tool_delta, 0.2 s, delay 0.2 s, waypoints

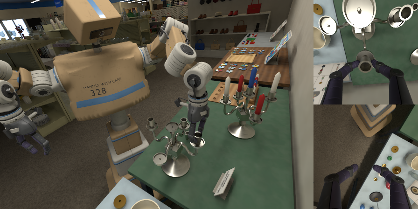R -470 376 372, 1 100 0, 98 -1 -20, 36, tips 0 -27 146, 0 26 146. L 100 409 411, 1 100 0, 61 -1 79, 24, tips 0 20 145, 0 -21 146. Base. Camera 637, -6 53 85, 99 12 0

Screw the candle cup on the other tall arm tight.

R501500500500500500500i500501500 L499499500500500546486t500490497i500513496 B500500500
